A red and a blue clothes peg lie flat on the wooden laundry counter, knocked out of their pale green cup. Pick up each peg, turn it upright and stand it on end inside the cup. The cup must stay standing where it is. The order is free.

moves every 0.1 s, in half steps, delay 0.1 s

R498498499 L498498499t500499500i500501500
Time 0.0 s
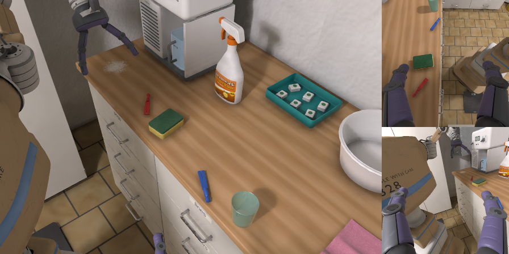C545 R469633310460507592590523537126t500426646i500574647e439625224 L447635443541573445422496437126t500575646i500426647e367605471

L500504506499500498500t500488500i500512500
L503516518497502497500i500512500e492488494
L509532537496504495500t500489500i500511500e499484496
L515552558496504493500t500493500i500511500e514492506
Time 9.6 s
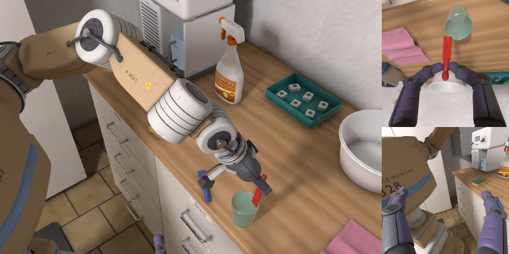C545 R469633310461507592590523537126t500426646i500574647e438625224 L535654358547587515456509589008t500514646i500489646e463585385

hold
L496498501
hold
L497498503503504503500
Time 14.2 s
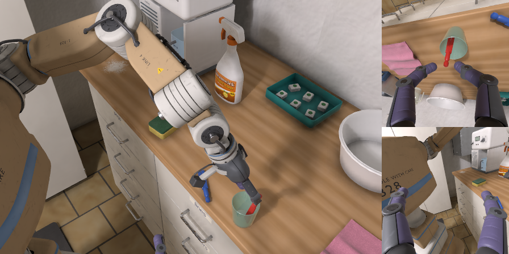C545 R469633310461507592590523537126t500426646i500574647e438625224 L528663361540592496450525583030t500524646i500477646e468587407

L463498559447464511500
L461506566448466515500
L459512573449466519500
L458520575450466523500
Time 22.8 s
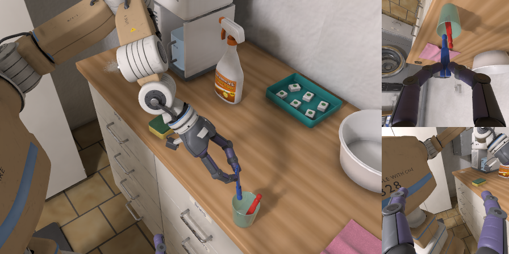C545 R469633310461507592590523537126t500426646i500574647e438625224 L522653364565572476533501594008t500512646i500488646e465588432

Lt500497499i500505498
L498498501500500500500
L498498501
L498500501
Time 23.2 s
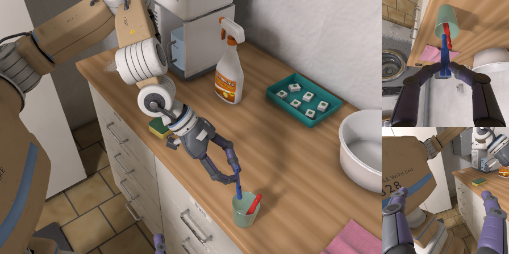C545 R469633310461507592590523537126t500426646i500574647e438625224 L522653364565572476534500594008t500513646i500488647e465588431

L499508502502502499500
L499520502505504496500
L501538502505504496500
L502552501503504497500
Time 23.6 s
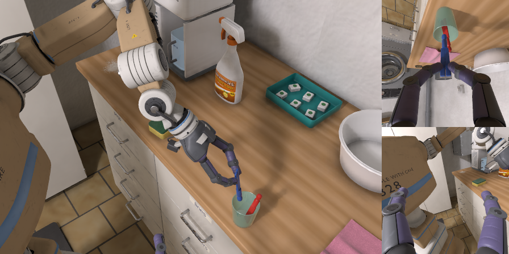C545 R469633310461507592590523537126t500426646i500574647e438625224 L522658364566571477536497593008t500513646i500488647e466591431

L502558501
L501556502
L498546501e510530497
L498536501e506520498
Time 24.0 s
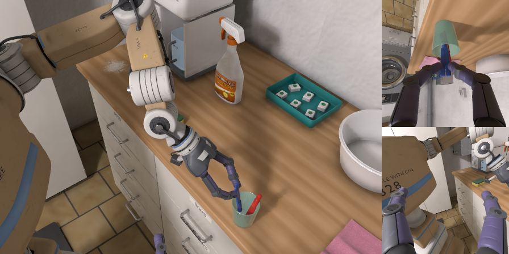C545 R469633310461507592590523537126t500426646i500574647e438625224 L523670364566571476537496593008t500513646i500488647e469598431

L498524499500502500500
L496514501
L496506501
hold
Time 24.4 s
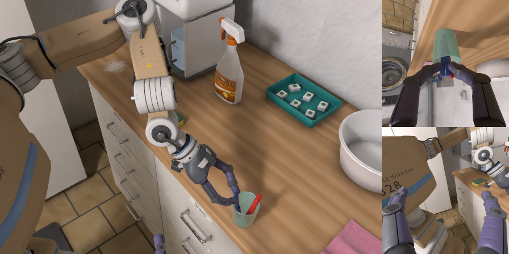C545 R469633310461507592590523537126t500426646i500574647e438624224 L523674364566571476538496592008t500513646i500488646e469601431

hold
Lt500498499i500502499
Lt500499500i500500501
Lt500502500i500498500
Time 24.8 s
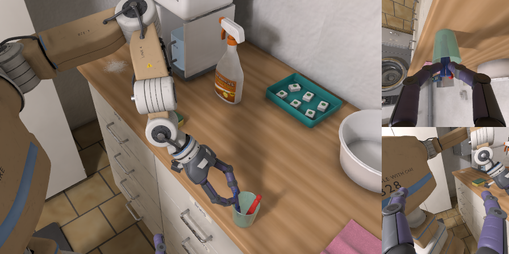C545 R469633310461507592590523537126t500426646i500574647e438624224 L523674364566571476538496592009t500513646i500487647e469601431

Lt500505500i500496500
Lt500511499i500490499
L498496501t500515500i500486500
Lt500511500
